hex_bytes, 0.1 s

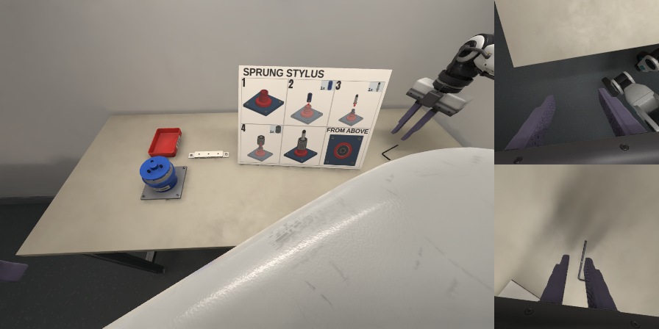R 544 428 460, -6 100 -3, 49 0 -87, 26. L -406 318 28, 0 100 0, 100 0 2, 75. Base. Head -30 53. Camera 491, 0 80 60, 100 0 0

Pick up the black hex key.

7F68178218017FF80FCBF8008008008008008006AA800800800800800
